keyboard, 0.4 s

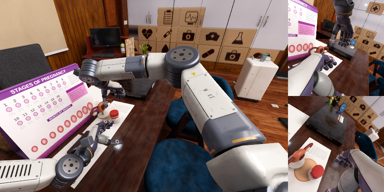R -163 378 555, 0 100 1, 44 0 90, 76, tips 15 2 125, 21 92 126, 4 92 126, -13 92 122, -28 93 107. L -123 428 387, 69 48 54, 50 22 -84, 84, tips 15 2 124, 21 -96 125, 4 -96 125, -13 -96 122, -28 -97 106. Head -34 32. Camera 1313, 0 54 84, 100 0 0

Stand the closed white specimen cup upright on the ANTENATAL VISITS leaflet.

R> r10 s5 L> x1
